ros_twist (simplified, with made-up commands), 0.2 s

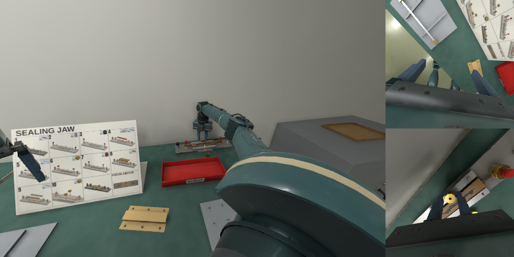R 468 -644 875, -1 0 -100, -95 -30 1, 32. L 479 43 1088, 0 0 -100, 0 -100 0, 110. Base. Head -51 28. Camera 87 -71 1312, 55 -69 -47, -78 -63 0

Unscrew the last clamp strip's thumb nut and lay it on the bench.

right_twist: {linear: {x: -0.003, y: -0.003, z: -0.001}, angular: {x: -0.03, y: -0.02, z: -2.19}}
right_gripper: {position: 0.032}
left_twist: {linear: {x: 0.000, y: 0.000, z: 0.000}, angular: {x: 0.00, y: 0.00, z: 0.00}}
left_gripper: {position: 0.110}
cmd_vel: {linear: {x: 0.000, y: 0.000}, angular: {z: 0.00}}
head: {pan: 0.00, tilt: 0.00}
